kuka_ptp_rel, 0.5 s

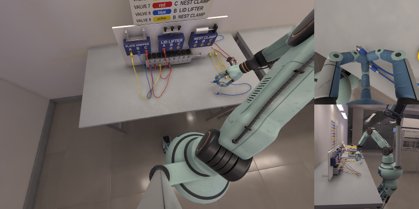R joints 47 38 99 34 61 41, 366 -261 61, 11 48 -87, -33 -81 -49, 2, tips 0 -6 129, 10 2 132, -10 2 132. Torso joints 285. Base. Head -9 68. Camera 28 200 661, 37 -6 -93, -16 -99 0

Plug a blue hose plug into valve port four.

PTP_REL {A1 -15.69, A2 -14.33, A3 18.71, A4 -0.24, A5 -26.74, A6 30.49}
GRIP(0.0)
